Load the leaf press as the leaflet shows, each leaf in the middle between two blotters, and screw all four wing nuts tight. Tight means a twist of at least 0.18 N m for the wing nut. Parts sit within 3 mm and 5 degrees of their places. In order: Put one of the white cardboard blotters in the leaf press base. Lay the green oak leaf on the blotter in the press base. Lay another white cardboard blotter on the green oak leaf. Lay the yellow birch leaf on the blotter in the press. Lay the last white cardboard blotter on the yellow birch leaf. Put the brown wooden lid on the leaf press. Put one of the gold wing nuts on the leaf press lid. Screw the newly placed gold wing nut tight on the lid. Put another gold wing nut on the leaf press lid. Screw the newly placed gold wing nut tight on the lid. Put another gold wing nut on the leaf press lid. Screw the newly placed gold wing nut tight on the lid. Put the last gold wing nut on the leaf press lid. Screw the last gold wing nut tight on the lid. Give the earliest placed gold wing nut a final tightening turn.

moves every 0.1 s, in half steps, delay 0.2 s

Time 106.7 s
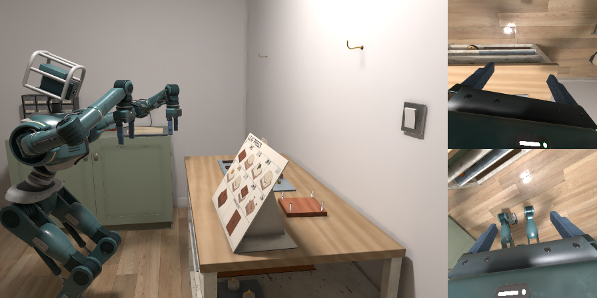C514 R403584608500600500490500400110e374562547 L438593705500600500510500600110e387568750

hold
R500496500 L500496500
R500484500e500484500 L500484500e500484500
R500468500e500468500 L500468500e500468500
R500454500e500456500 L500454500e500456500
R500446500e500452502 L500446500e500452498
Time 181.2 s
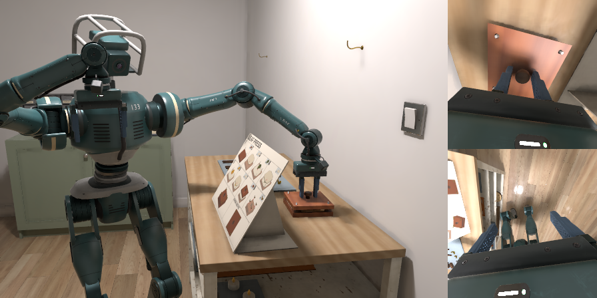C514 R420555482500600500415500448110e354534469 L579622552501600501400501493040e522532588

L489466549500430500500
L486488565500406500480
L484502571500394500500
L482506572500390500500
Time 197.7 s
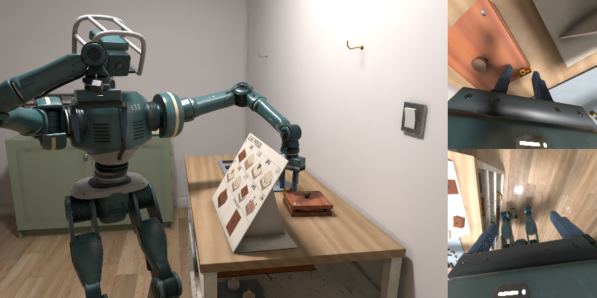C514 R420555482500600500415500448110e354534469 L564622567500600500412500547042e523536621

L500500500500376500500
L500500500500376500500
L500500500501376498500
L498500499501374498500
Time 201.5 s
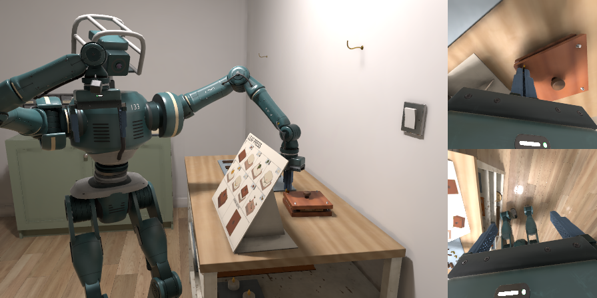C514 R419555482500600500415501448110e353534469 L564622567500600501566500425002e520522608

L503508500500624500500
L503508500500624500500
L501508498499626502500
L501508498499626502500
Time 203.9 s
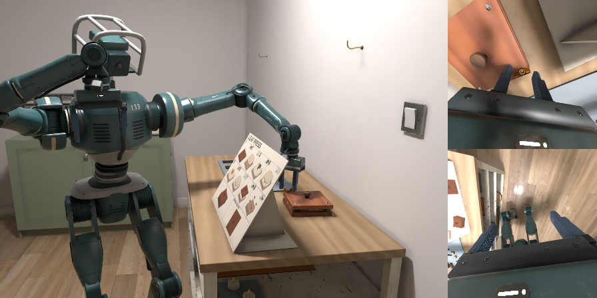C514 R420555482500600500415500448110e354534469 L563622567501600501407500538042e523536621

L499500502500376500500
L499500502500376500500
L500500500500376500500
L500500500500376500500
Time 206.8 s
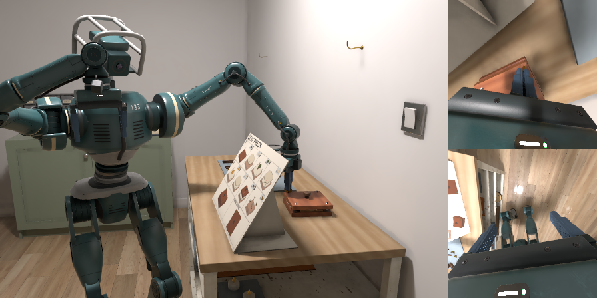C514 R420555482500600500415500448110e354534469 L564622567500600500569500573002e516515592

L500508500500624500500
L500508500502626501500
L500508500500626503500
L499508502500626503500
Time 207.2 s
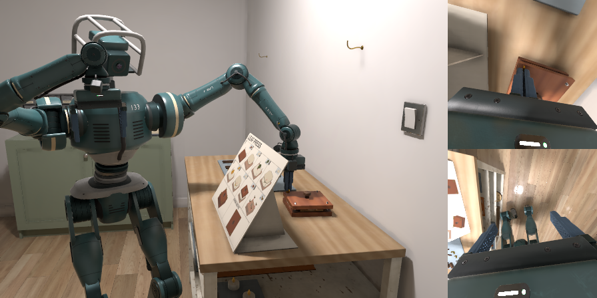C514 R419555482500600500415500448110e354534469 L564622567500600500600500493002e518518601

L499508502500626500500
L499508502500624500500
L499508502500624500500
L497508500502626501500
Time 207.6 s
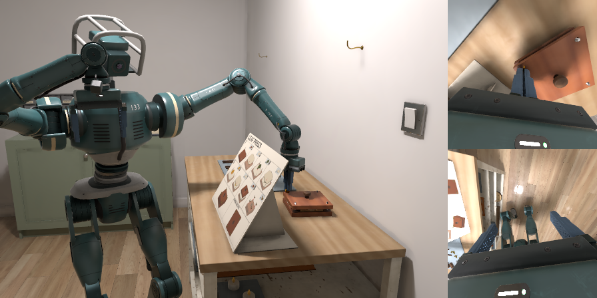C514 R420555482500600500415500448110e354534469 L564622567500600500557500418002e520523610

L497508500502626501500
L499508502502626501500
L499508502500626503500
L499508502500626503500
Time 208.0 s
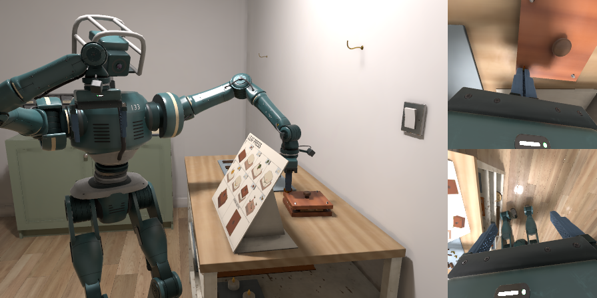C514 R420555482500600500415500448110e354534469 L564622567501600501472501404002e522529615

L497510503500624503500
L497510503502624501500
L497510503502626501500
L497510503502626501500
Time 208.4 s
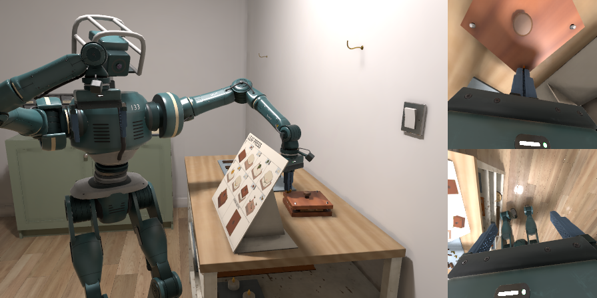C514 R419555482500600500415500448110e354534469 L564622567501600500408501461002e522533620

L499508502502626501500
L499508502502626501500
L499508502502626501500
L499508502502626501500
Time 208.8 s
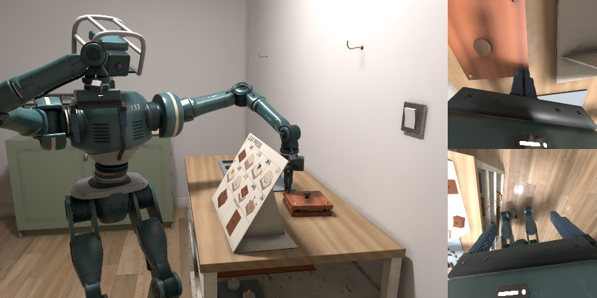C514 R420555482500600500415500448110e354534469 L563622567501600500412501548002e523537622

L500508503503626500500
L499506502501626498500
L499504502500608500540
L500504500500526500500e502510504
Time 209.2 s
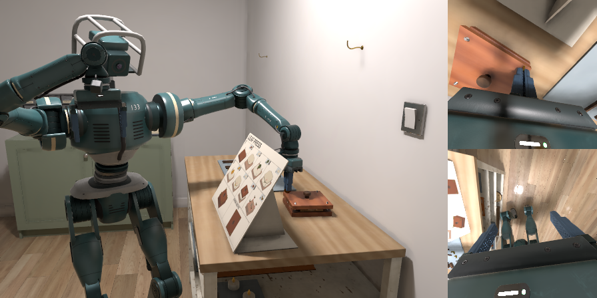C514 R420555482500600500415500448110e354534469 L563622567501600500482500598002e523539623

L502502501500436500500
L502498501500388500500
L500496500500378500500
L500498500500376500500
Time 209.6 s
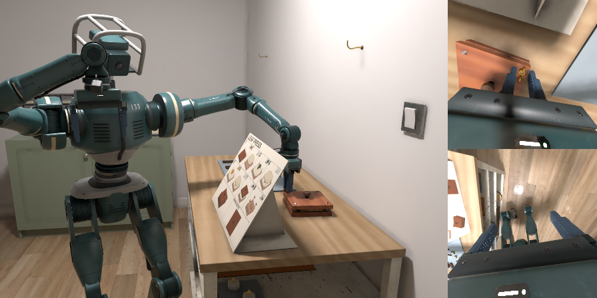C514 R420555482500600500415500448110e353534469 L564623567500600500462501592033e523540624

L499500502500376500500
L500500500500376500500
L500500500500376500500
L500500500500376500500
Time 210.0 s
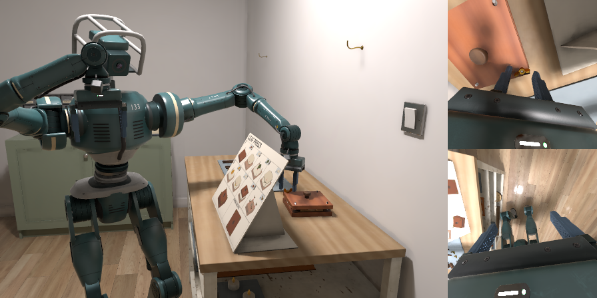C514 R420555482500600500415500448110e354534469 L563622567500600500404500529042e523536622

L500500500500376500500e498486490
L500500500500376500500
L501500498500384500460
L501500498500426500460
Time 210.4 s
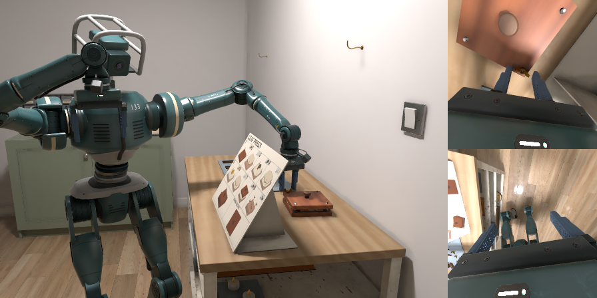C514 R420555482500600500415500448110e354534469 L564623567500600500417500444042e522533620

L500500500501470498464
hold
hold
hold
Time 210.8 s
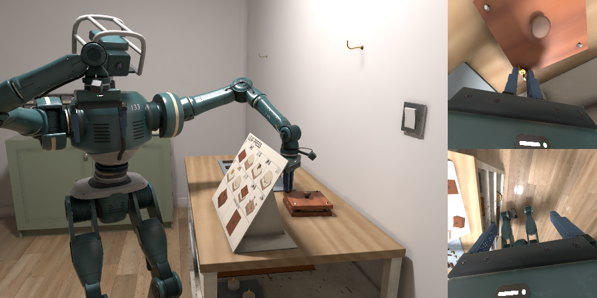C514 R420555482500600500415500448110e354534469 L564622567501600501441501420009e522531618

hold
hold
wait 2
L500508500500500500507
L500514500500504500500
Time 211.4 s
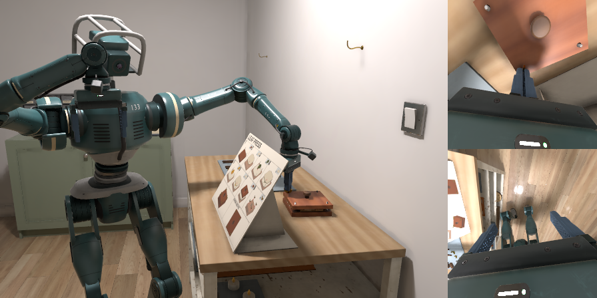C514 R420555482500600500415500448110e354534469 L564622567500600501440501420002e522531618

L502514501500524500500
L502514501499544502500
L500514500500556503507
L500512500502554501500
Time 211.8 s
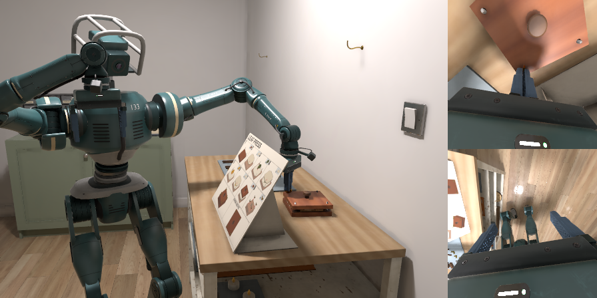C514 R419555482500600500415500448110e354534469 L564623567501600501428501430003e522532619

L500510500500536500500
hold
hold
hold
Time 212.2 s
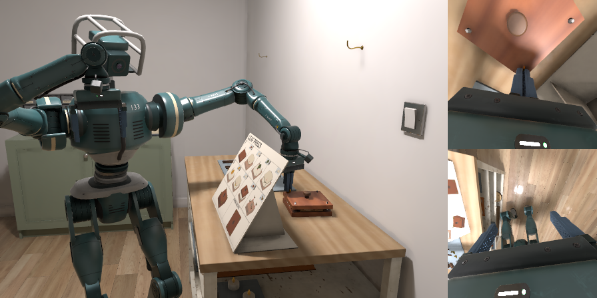C514 R419555482500600500415500448110e354534469 L564623567501600501413501451003e523534619

hold
L500504500
L500502500
L500500500500500500517
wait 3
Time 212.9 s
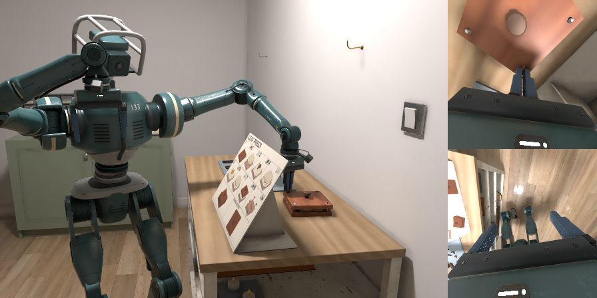C514 R420555482500600500415500448110e354534469 L564623567500600501413501450013e523533619

L500498500
L499486502
L496470507
L488458526500498500500
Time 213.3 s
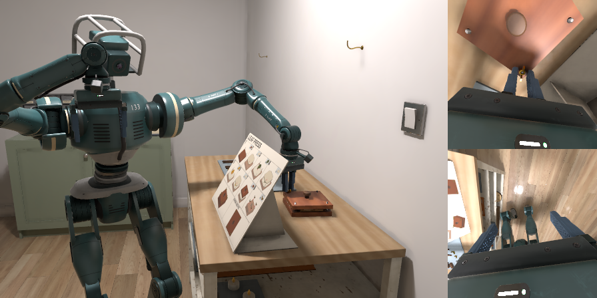C514 R420555482500600500415500448110e354534469 L564622567501600501413501451020e522533620

L476458546e476490564
L468476565500498500500e469482566
L463494573e464472559
L466504569502498501500e465464544
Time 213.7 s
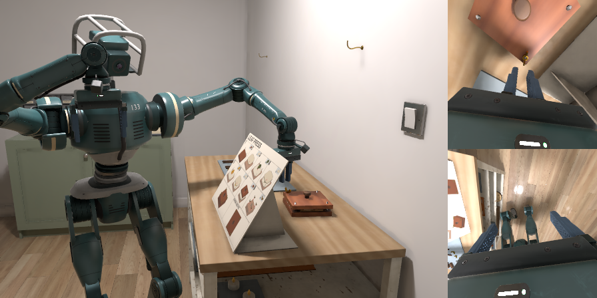C514 R420555482500600500415500448110e354534469 L559615575501600500414501450020e518531631

L479504543e479476521
L493502518502498501500
hold
hold
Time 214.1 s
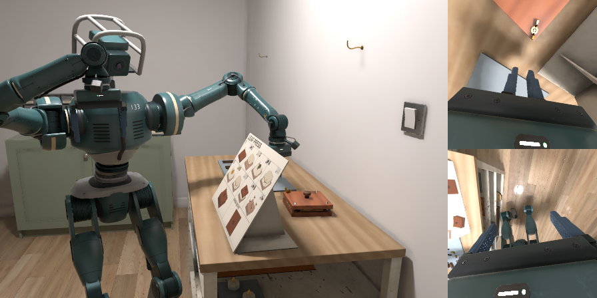C514 R420555482500600500415500448110e353534469 L555615585500600500414501449020e513526637

B501499500
B508496500
B521490500
B535484500
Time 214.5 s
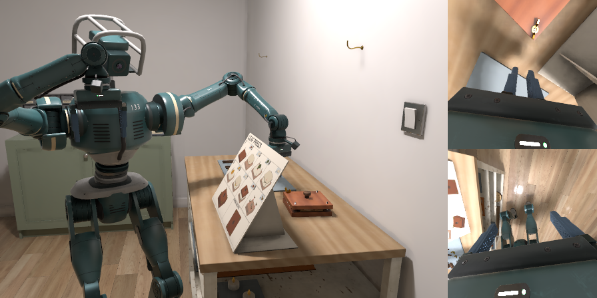C514 R420555481500600500415500448110e354534467 L555615584500600500414500448020e513526636

B547479500
B554475500
B557474499
B556474499
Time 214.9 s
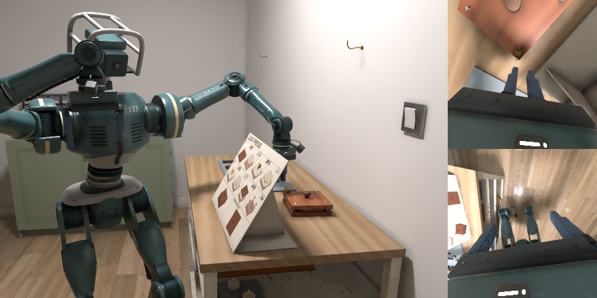C514 R422555462500600500415500448110e356534448 L557615564500600500414500448020e515526617

B552476500
L500500500 B545479500
B534484500
B521491500
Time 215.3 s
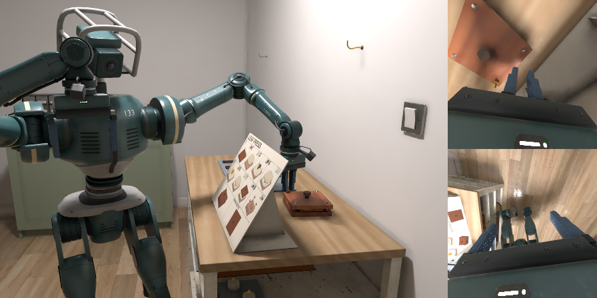C514 R425556437500600500415500448110e358534424 L560615540500600501414501449020e518526592

hold
hold
hold
hold
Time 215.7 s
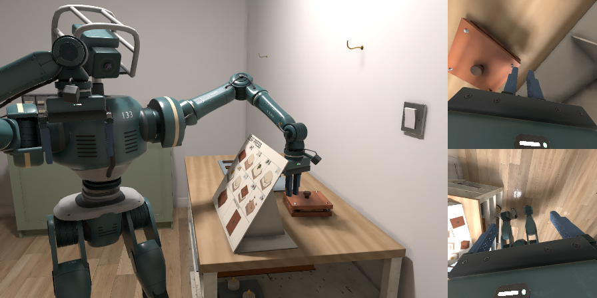C514 R425555432500600500415500448110e359534419 L561615534500600501414501449020e519526587

hold
hold
hold
L502494504
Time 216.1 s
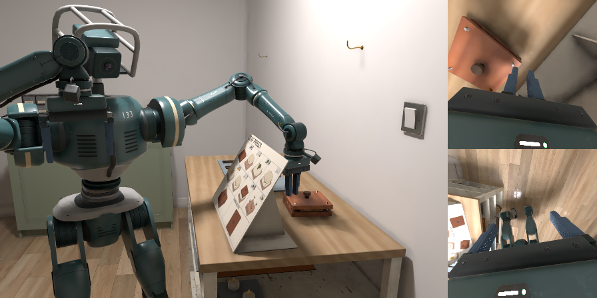C514 R425555432500600500415500448110e359534419 L561615535500600501414501449020e519526587

L501488514500498500500
L506484542500494500500
L508486573500492500500
L509494606500488500500
L507502626500486500500
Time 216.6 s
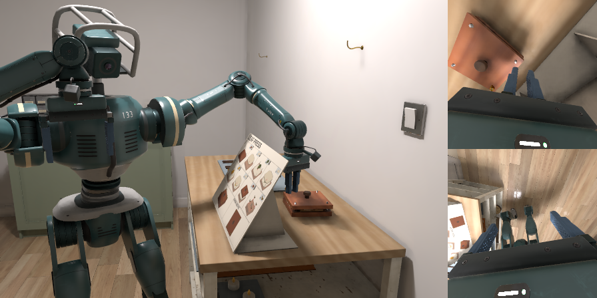C514 R425555432500600500415500448110e359534419 L561613540500600501416501446020e515522590

L502506632500484500500
L496508629500484500500
L488508627502484501500
L482508625502484501500
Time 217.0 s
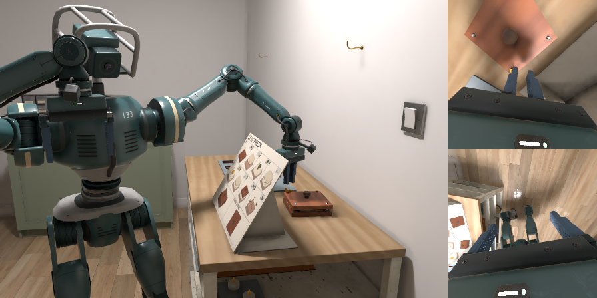C514 R425555432500600500415500448110e359534419 L563613565500600500422500438020e506517598

L476508622501484498500
L469508621501484498500
L460510619502484501500
L454510617502484501500
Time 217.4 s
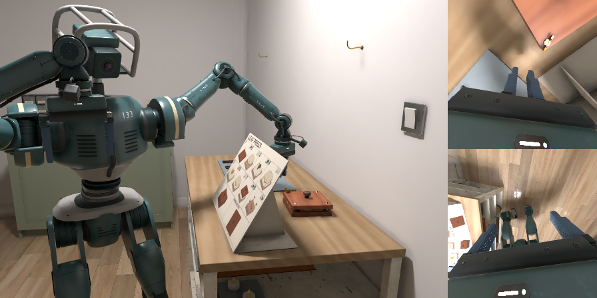C514 R425555432500600500415500448110e359534419 L559615591501600500429500429020e498515604

L444510613500486500500
L437508609500486500500
L428510607500484500500
L422512605502484501500
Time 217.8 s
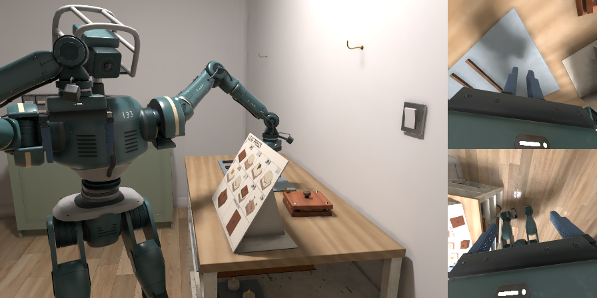C514 R425555432500600500415500448110e359534419 L548617615500600500437500422020e488515611

L422512599502484501500
L430510590502486501500
L449514567500490500500
L469522542500494500500
